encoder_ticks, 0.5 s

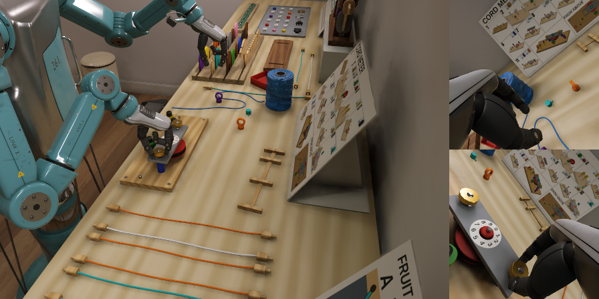R joints 7 18 -40 139 -14 -102 43, 344 -125 82, 0 0 -100, 100 -9 0, 12, tips 13 27 124, 15 64 126, 6 45 63. L joints 46 30 -30 109 36 -89 22, 536 180 175, 0 0 -100, -95 30 0, 17, tips 15 -25 124, 15 -69 126, 7 -44 74. Torso joints 325. Base. Camera 376 -909 643, 14 79 -59, 98 -18 -1
2125,2248,1594,3635,1891,884,2542,12,13,27,124,15,64,126,6,45,63,2568,2386,1703,3285,2457,1033,2294,17,15,-25,124,15,-69,126,7,-44,74,325,0,0,2048

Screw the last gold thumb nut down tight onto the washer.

2124,2234,1589,3630,1865,869,2557,0,20,53,115,19,40,116,6,45,63,2568,2385,1703,3285,2457,1033,2295,16,16,-25,124,15,-69,126,7,-44,74,325,0,0,2048
